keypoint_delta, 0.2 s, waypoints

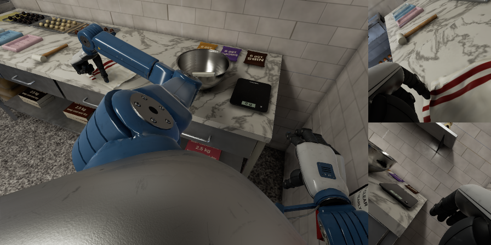R 342 534 323, 13 82 55, 18 -57 80, 136, tips 21 -15 175, 30 149 177, 6 149 178, -18 150 173, -40 147 146. L -465 571 862, 3 100 6, 89 0 -46, 72, tips 19 -4 179, 29 -133 178, 9 -62 99, -14 -58 88, -31 -57 79. Camera 593, 0 74 67, 100 0 0

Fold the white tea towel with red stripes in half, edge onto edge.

R501500500499500500498501501t500500500i500500500m500500500r500500500l500500500 L503506500514502491479499509t496519496i501498500m500499499r500500501l501500499
